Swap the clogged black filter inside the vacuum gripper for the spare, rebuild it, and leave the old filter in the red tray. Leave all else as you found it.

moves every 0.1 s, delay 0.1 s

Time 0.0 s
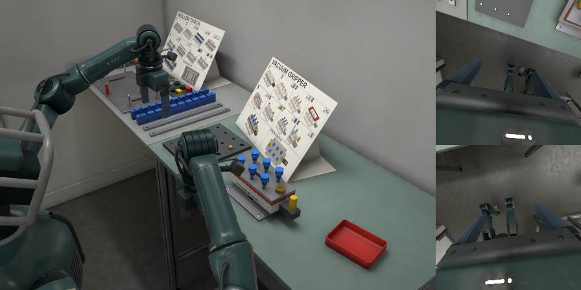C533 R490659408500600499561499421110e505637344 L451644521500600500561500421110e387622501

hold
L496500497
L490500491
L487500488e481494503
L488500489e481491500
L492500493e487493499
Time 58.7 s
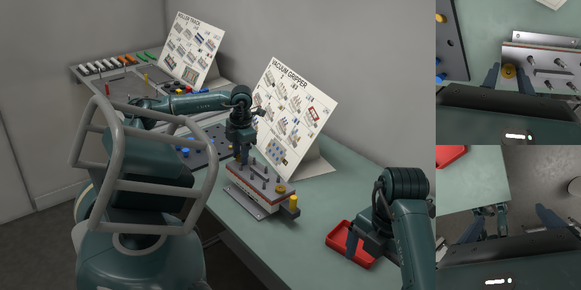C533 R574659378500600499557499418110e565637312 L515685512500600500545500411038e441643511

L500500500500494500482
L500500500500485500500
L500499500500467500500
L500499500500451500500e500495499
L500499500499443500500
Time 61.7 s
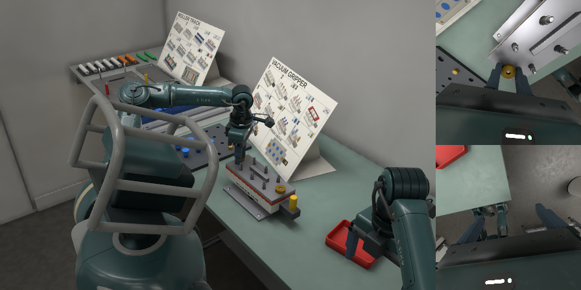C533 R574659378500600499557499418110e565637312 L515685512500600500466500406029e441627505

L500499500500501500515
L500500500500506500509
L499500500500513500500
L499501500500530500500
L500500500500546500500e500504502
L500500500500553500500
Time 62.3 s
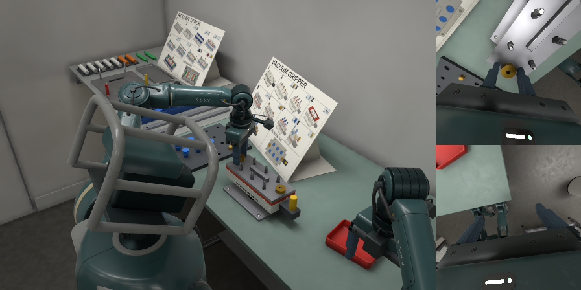C533 R574659378500600499557499418110e565637312 L515685512500600500444500417038e440628506

L500500500500555500500
L500501500501555500500
L500500500501555500500
L500500500500555500500e501504502
L500500500500555500500
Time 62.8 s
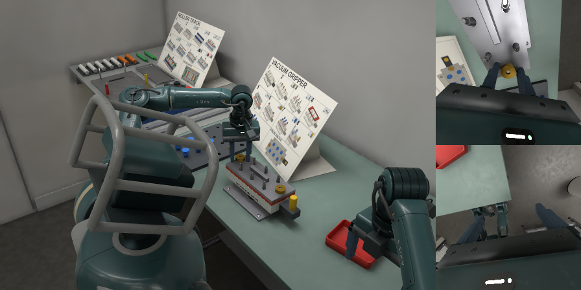C533 R574659378500600499557499418110e565637312 L515685512500600500400500505038e440632508

L500500500500554500500
L500500500501554500500
L500500500501555500500e501504502
L500500500500555500500
L500501500500554500500
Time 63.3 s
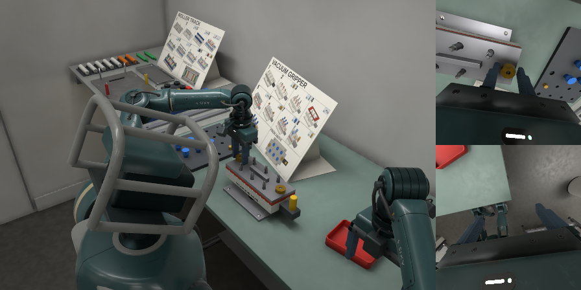C533 R574659378500600499557499418110e565637312 L515684512500600500454500589038e440635509

L500501500500554500500
L500500500500555500500e501503501
L500499500500555500500
L500499500501554500500
L500500500501555500500
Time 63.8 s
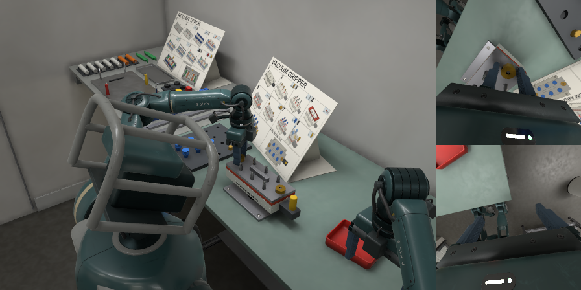C533 R574659378500600499557499418110e565637312 L515684512500600500552500585038e441637510

L500501500500555500500e501503501
L500500500500555501500
L500500500500554500500
L500500500500555500500
L500500500500555500500e501501500
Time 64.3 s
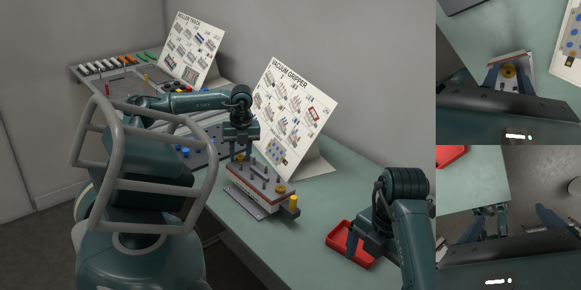C533 R574659378500600499557500418110e565637312 L515685512500600500600500498038e441640511

L500500500500554500500
L500500500501554500500
L500501500501551500500
L500500500500531500500
L500500500500510501500
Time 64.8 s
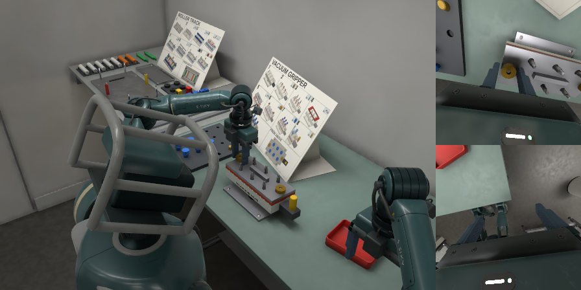C533 R574659378500600499557499418110e565637312 L515685512500600500550500414038e441642511

L500500500
L500500500500500500500
hold
L500500500500499500482
L500500499500494500500
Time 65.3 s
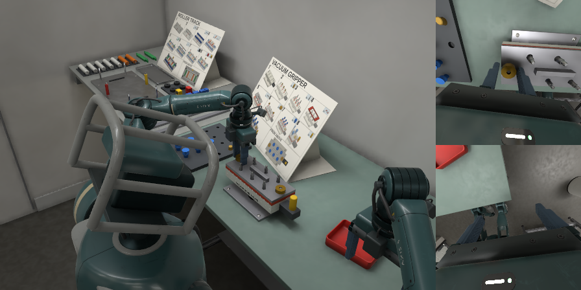C533 R574659378500600499557499418110e565637312 L515685512500600500542500409038e441643511

L500500500500486500500
L500500500500468500500e499496499
L500500500500451500500
L500500500500443500500
L500500500500441500500e499494498
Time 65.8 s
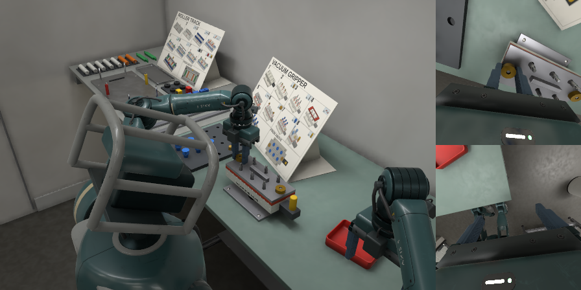C533 R574659378500600499557499418110e565637312 L515685512500600500578500438029e441641511

L500500500500441500500
L500500500500441499500
L500499500500441499500
L500499500500441500500e499494498
L500499500500441499500
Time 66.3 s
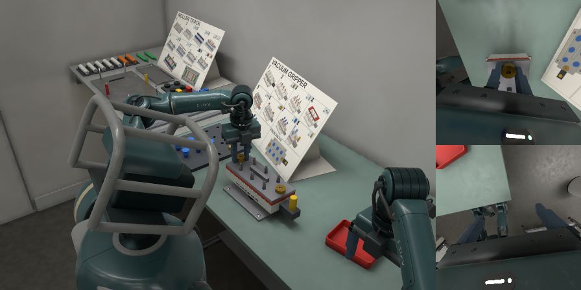C533 R574659378500600499557499418110e565637312 L515685512500600500590500543029e441639510

L500499500500441499500
L499499500500442500500e499493498
L499499500500442500500
L499499500500441500500
L499499500500441500500
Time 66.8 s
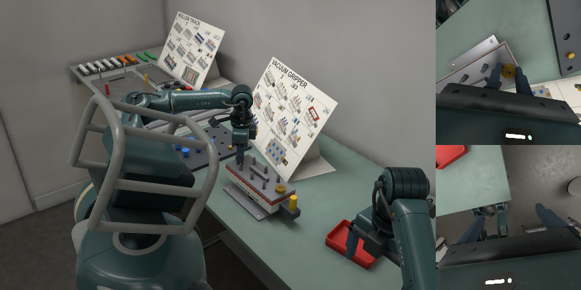C533 R574659378500600499557499418110e565637312 L516685512500600500501500600029e441636509

L499499500500442500500e499492497
L499499500500441500500
L499499500500441500500
L499499500500441500500
L499499500500440499500e499491496
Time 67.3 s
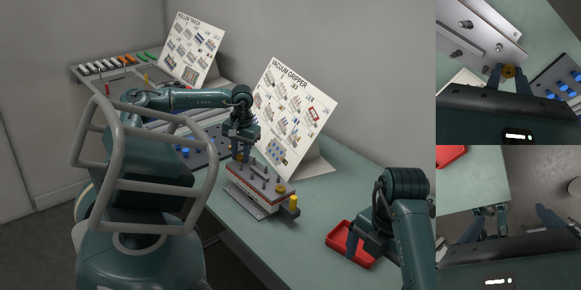C533 R574659378500600499557499418110e565637312 L515685512499600500411499545029e441633508

L500499500500441499500
L500499500500442500500
L500499500500441500500
L500499500500440499500e499491496
L500499500500445499500
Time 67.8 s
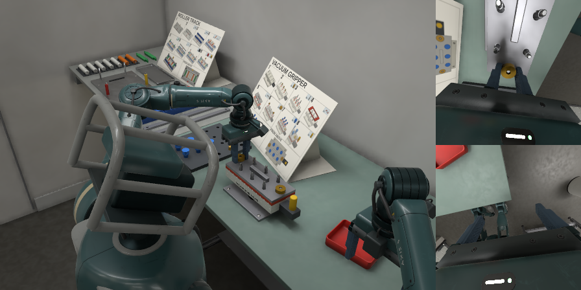C533 R574659378500600499557499418110e565637312 L515684512499600500420500439029e441629506

L500499500500466500500
hold
hold
L500499500500500500500
L500499500500501500515
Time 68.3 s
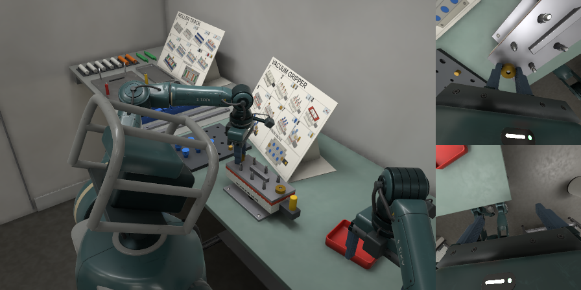C533 R574659378500600499557499418110e565637312 L515684512499600500462500408029e441627505

L500499500500505500509
L500500500500513500500
L500501500500530500500
L500501500500547500500
L500500500500554500500e499506503
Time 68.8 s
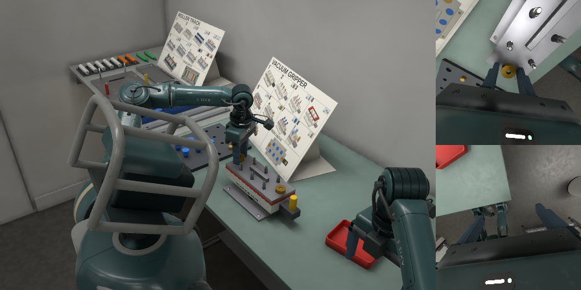C533 R574659378500600499557499418110e565637312 L515684512500600500441500419038e441628506

L500500500500555500500
L500500500500554500500
L500501500501555500500
L500500500501554500500e500504502
L500500500500554500500
